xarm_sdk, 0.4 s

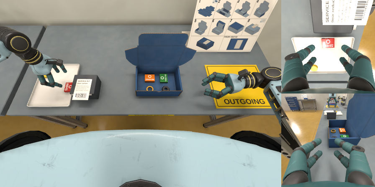R 357 -300 940, 0 94 -34, 100 0 0, 32, tips 19 -24 131, 19 24 131, -19 24 131, -19 -24 131. L 411 395 931, 0 -1 -100, -100 1 0, 65, tips 19 40 131, 19 -41 131, -19 -41 131, -19 40 132. Base. Head 0 66. Camera 112 0 1419, 41 0 -91, 0 -100 0
right.set_servo_cartesian([357.3, -300.5, 939.9, -179.4, -70.0, 89.5])
right.set_gripper_position(240)
right.move_thumb(18.8, -23.9, 131.3)
right.move_index(18.6, 23.9, 131.3)
right.move_middle(-18.6, 23.6, 130.8)
right.move_ring(-18.6, -24.0, 131.3)
left.set_servo_cartesian([411.3, 395.4, 931.5, -179.9, -0.3, -90.7])
left.set_gripper_position(493)
left.move_thumb(19.1, 40.4, 131.1)
left.move_index(18.6, -40.6, 131.4)
left.move_middle(-18.6, -40.6, 131.5)
left.move_ring(-18.6, 40.1, 131.6)
base.move(0.0, 0.0, 0.0)
head.move(0.0, 66.0)

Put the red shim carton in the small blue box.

right.set_servo_cartesian([357.3, -300.5, 939.9, -179.4, -69.9, 89.5])
right.set_gripper_position(238)
right.move_index(18.6, 23.7, 131.2)
right.move_middle(-18.6, 23.7, 130.8)
right.move_ring(-18.6, -23.5, 131.3)
left.set_servo_cartesian([410.9, 411.5, 928.2, -179.9, 0.2, -87.2])
left.set_gripper_position(494)
left.move_thumb(19.1, 40.6, 131.1)
left.move_index(18.6, -40.4, 131.3)
left.move_middle(-18.6, -40.5, 131.4)
left.move_ring(-18.6, 40.4, 131.6)
base.move(-0.2, -0.1, 0.0)
